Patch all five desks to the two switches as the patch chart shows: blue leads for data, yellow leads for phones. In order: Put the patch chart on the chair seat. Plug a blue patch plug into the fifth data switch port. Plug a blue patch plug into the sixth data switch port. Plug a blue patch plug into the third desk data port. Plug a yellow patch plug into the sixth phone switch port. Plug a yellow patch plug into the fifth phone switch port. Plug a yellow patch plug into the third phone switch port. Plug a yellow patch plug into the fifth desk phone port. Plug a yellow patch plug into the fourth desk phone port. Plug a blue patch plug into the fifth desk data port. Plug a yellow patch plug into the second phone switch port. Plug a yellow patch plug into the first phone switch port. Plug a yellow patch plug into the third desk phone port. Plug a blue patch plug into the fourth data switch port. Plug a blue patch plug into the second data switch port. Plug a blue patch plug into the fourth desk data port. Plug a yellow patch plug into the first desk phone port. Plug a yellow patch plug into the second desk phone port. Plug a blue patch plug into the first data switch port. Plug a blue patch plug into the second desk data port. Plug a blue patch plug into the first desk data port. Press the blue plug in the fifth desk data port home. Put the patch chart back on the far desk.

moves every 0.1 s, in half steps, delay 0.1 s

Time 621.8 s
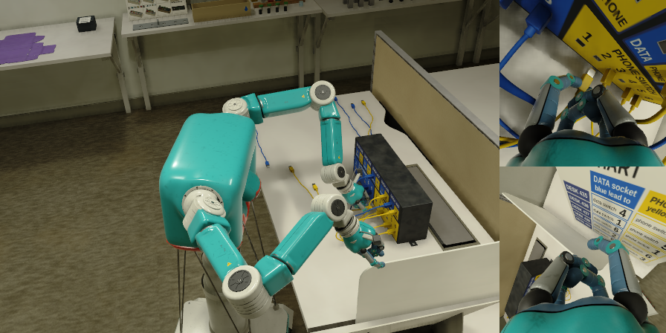C536 R567752486564577490424564511000t500518596i519500623m500484569r482500623e481732445 L586819616560580504579440507000t500482596i511500621m500516567r487500621e548726666

L517494506501496494500
L517496506
L515496504
L511496505
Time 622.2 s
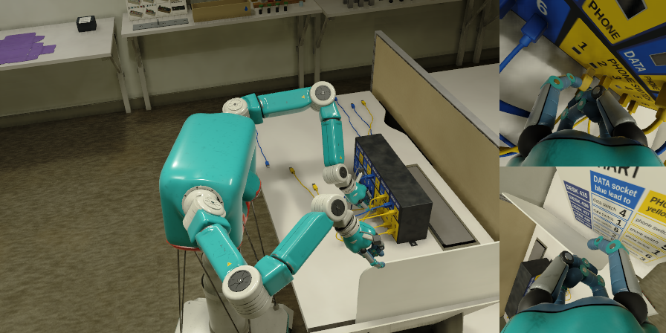C536 R567752486564577490424564511000t500517596i519500623m500484569r482500623e481732445 L589819617562578505578437508000t500482596i511500620m500516568r487500621e548727666

L508496503
L508496503
L507496503
L504496501
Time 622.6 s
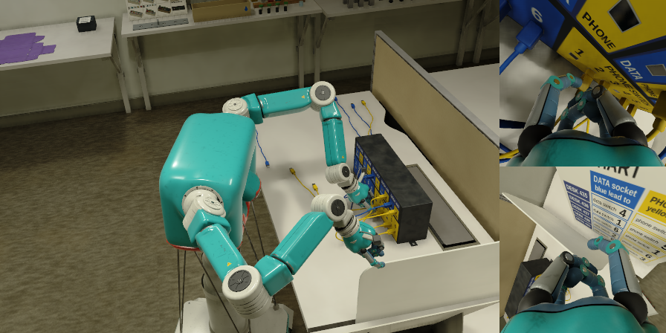C536 R567752486564577490424564511000t500518596i519500623m500484569r482500623e481732445 L591819617562578505578438508000t500482596i511500620m500516568r487500621e548727666

hold
hold
L505496503
L508496503
